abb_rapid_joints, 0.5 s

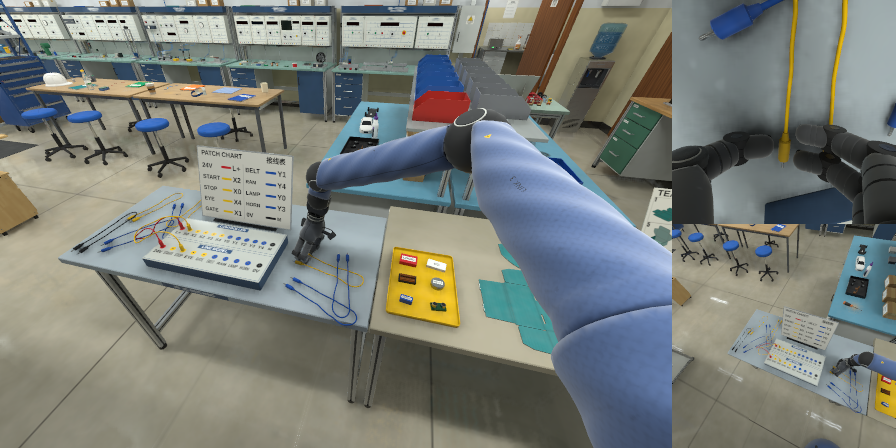R joints 94 13 -121 74 -51 16 12, 899 30 6, 2 20 -98, -81 57 10, 21, tips 0 -22 158, 15 21 160, -15 21 160. Torso joints 722. Base. Head -5 38. Camera 145 -11 750, 78 -7 -62, -9 -100 0
MoveAbsJ [94.3,12.6,-121.3,74.0,-50.6,15.7,11.6], vmax, fine, tool0;
g_MoveTo 20.8;
Set_thumb [0.0,-22.1,158.3];
Set_index [15.2,21.2,159.9];
Set_middle [-15.2,21.2,159.9];
Set_torso [722.3];
Set_base [0.0,0.0,0.0];
Set_head [-5.0,38.1];

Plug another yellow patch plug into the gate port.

MoveAbsJ [94.2,12.7,-121.3,74.1,-50.5,15.5,11.6], vmax, fine, tool0;
g_MoveTo 12.4;
Set_thumb [0.0,-18.1,158.3];
Set_index [15.2,16.2,159.9];
Set_middle [-15.2,16.2,159.9];
Set_base [0.0,-0.1,0.0];
